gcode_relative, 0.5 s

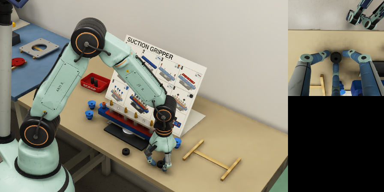R 305 -251 867, -1 1 -100, 23 97 1, 38, tips 0 -27 147, 23 14 147, -24 13 147. Base. Camera -428 -1112 1966, 49 65 -58, 81 -59 2

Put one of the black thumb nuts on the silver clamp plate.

G91 G1 X0.0 Y0.0 Z0.0 A0.0 B0.0 C0.0 S11.9
M100 (thumb) 0.0 8.3 0.0
M100 (index) -7.5 -4.5 0.0
M100 (middle) 7.9 -4.1 0.1
